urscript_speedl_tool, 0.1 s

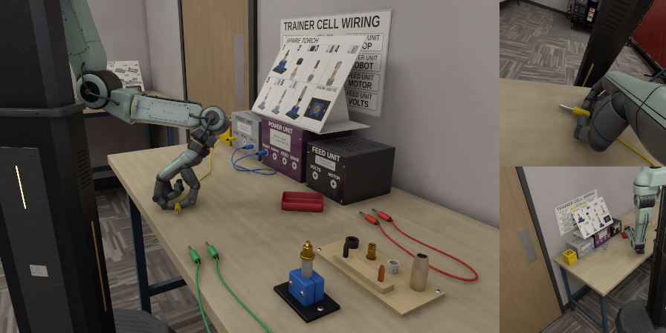R -196 433 928, 9 96 -27, -99 7 -8, 1, tips 22 41 128, 25 69 129, 8 53 77, -14 50 69. Base. Camera 430, 0 32 95, 100 1 0

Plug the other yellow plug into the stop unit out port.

speedl(in_tool([-0.010, -0.019, -0.053, 0.33, 0.00, -0.04]), a=5)
rq_move(255)
set_thumb([0.001, -0.017, 0.008])
set_index([-0.007, 0.012, 0.006])
set_middle([0.000, 0.009, -0.011])
set_ring([0.000, 0.009, -0.003])
set_base([0.000, 0.000, 0.00])
